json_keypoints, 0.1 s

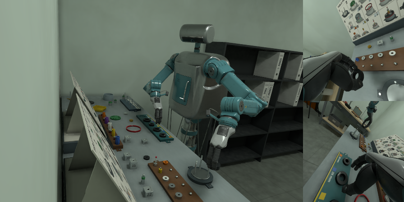R 346 131 81, 0 0 -100, 26 97 0, 61, tips 16 8 124, 24 84 125, 7 84 125. L 377 686 133, 0 1 -100, -78 -63 0, 37, tips 15 -19 124, 24 -70 125, 6 -71 125. Base. Camera 869 1180 514, -40 -88 -26, -92 39 10
{"right": {"points": [345.9, 130.9, 201.4, 335.4, 92.1, 81.2, 356.7, 170.6, 81.6], "thumb": [15.5, 7.7, 124.4], "index": [24.1, 84.0, 125.2], "middle": [6.7, 84.1, 125.2]}, "left": {"points": [377.5, 684.7, 253.1, 355.4, 668.0, 133.0, 399.5, 703.4, 133.3], "thumb": [15.3, -18.8, 124.3], "index": [23.7, -69.6, 125.3], "middle": [6.0, -71.1, 125.2]}, "base": [0.0, 0.0, 0.000]}

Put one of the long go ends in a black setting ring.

{"right": {"points": [350.7, 107.7, 232.7, 338.1, 69.0, 112.6, 363.9, 147.1, 112.9], "thumb": [15.6, 7.3, 124.4], "index": [24.1, 84.8, 125.2], "middle": [6.6, 85.0, 125.2]}, "left": {"points": [383.6, 646.7, 272.6, 365.9, 634.8, 152.7, 400.7, 657.4, 152.6], "thumb": [16.3, -36.8, 120.4], "index": [22.8, -61.7, 123.8], "middle": [6.1, -62.5, 122.7]}}
